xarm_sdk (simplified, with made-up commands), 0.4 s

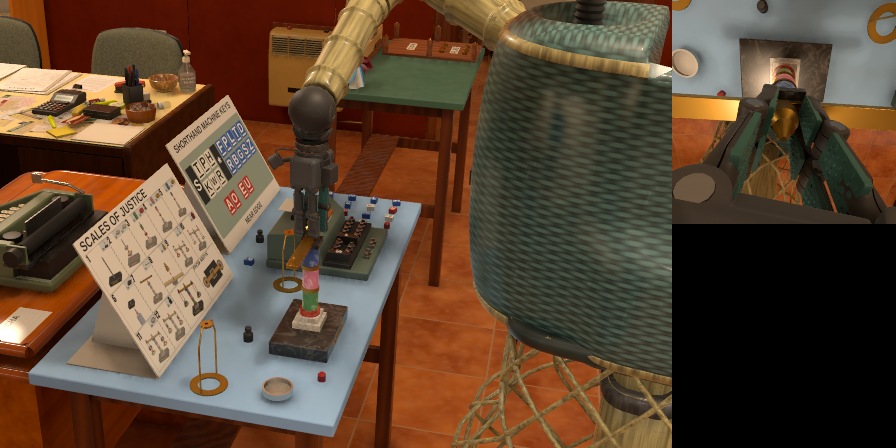R 521 -34 255, -1 0 -100, -6 -100 0, 22. Base. Camera -140 1404 997, 35 -83 -42, -92 -40 3
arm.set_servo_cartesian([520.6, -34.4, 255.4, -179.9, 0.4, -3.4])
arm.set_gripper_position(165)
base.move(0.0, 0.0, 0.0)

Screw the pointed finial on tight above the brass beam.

arm.set_servo_cartesian([520.8, -34.7, 255.3, -179.9, 0.4, -19.6])
arm.set_gripper_position(85)
